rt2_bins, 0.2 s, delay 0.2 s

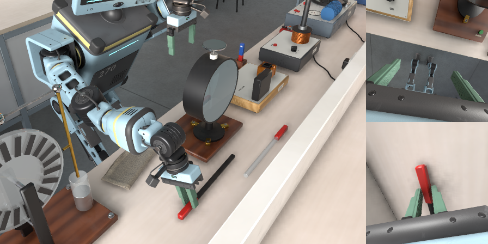R 764 -378 19, 34 1 -94, -94 -2 -34, 21. L 430 36 241, 0 0 -100, 0 -100 0, 110. Camera 1143 -936 820, -47 64 -61, 81 59 1

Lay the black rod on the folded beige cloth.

0 127 128 136 128 128 128 228 128 128 128 128 128 128 0
